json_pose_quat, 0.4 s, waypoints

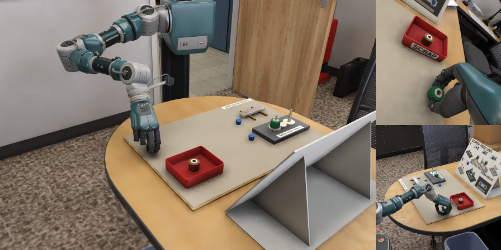R 580 -282 29, 0 0 -100, 100 1 0, 27, tips 15 24 125, 24 67 126, 6 66 126, -10 40 66, -21 39 60. Base. Camera 1387 -448 566, -82 29 -49, 32 95 1
{"arm": {"position": [0.580, -0.282, 0.029], "rotation": [0.002, -0.703, -0.711, 0.000], "gripper": 0.027, "thumb": [0.015, 0.024, 0.125], "index": [0.024, 0.067, 0.126], "middle": [0.006, 0.066, 0.126], "ring": [-0.010, 0.040, 0.066], "little": [-0.021, 0.039, 0.060]}, "base": [0.000, 0.000, 0.000]}

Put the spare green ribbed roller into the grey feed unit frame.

{"arm": {"position": [0.581, -0.282, 0.031], "gripper": 0.010, "thumb": [0.016, 0.041, 0.120], "index": [0.022, 0.060, 0.124], "middle": [0.006, 0.059, 0.123], "ring": [-0.010, 0.040, 0.063], "little": [-0.021, 0.039, 0.057]}}
